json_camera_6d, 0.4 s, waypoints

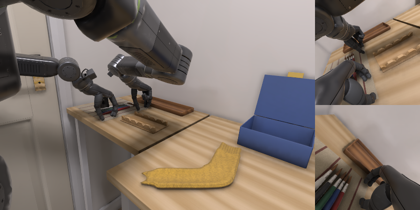R -72 5 832, 11 97 21, 69 -23 69, 37, tips 14 21 125, 23 72 126, 6 73 125, -10 40 66, -22 39 60. L -200 41 706, 13 97 22, -61 25 -75, 37, tips 15 -21 124, 24 -73 125, 6 -73 125, -10 -40 66, -21 -39 60. Base. Camera 273, 3 -95 -30
{"right": {"position": [-0.072, 0.005, 0.832], "rotation": [-0.718, -0.068, 0.693, 0.688, -0.226, 0.690], "gripper": 0.037, "thumb": [0.014, 0.021, 0.125], "index": [0.023, 0.072, 0.126], "middle": [0.006, 0.073, 0.125], "ring": [-0.010, 0.040, 0.066], "little": [-0.022, 0.039, 0.060]}, "left": {"position": [-0.200, 0.041, 0.706], "rotation": [0.781, 0.039, -0.623, -0.611, 0.250, -0.751], "gripper": 0.037, "thumb": [0.015, -0.021, 0.124], "index": [0.024, -0.073, 0.125], "middle": [0.006, -0.073, 0.125], "ring": [-0.010, -0.040, 0.066], "little": [-0.021, -0.039, 0.060]}, "base": [0.000, 0.000, 0.000]}

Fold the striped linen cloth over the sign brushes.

{"right": {"position": [-0.075, 0.011, 0.830], "rotation": [-0.718, -0.063, 0.693, 0.687, -0.217, 0.693], "gripper": 0.022, "thumb": [0.015, 0.028, 0.125], "index": [0.023, 0.064, 0.126], "middle": [0.006, 0.064, 0.125], "ring": [-0.010, 0.040, 0.066], "little": [-0.021, 0.039, 0.060]}, "left": {"position": [-0.198, 0.045, 0.710], "rotation": [0.782, 0.038, -0.622, -0.610, 0.249, -0.752], "gripper": 0.024, "thumb": [0.015, -0.027, 0.125], "index": [0.024, -0.066, 0.126], "middle": [0.006, -0.065, 0.125], "ring": [-0.010, -0.040, 0.066], "little": [-0.021, -0.039, 0.059]}, "base": [0.000, 0.000, 0.000]}
